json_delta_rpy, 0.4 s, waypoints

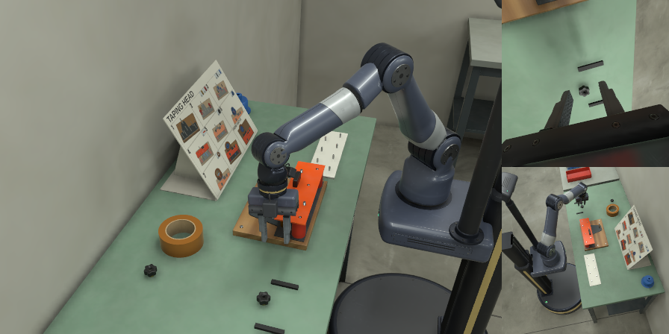R 400 438 139, -12 18 -98, -99 -7 11, 44. Base. Camera 167 1325 997, 26 -77 -58, -95 -31 -1

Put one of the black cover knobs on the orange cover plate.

{"arm": {"position": {"x": -1.2, "y": 58.6, "z": -31.0}, "rotation": {"roll": -4.7, "pitch": -7.8, "yaw": 30.1}}, "base": {"forward": 0.1, "left": 0.0, "turn_left": 0.0}}
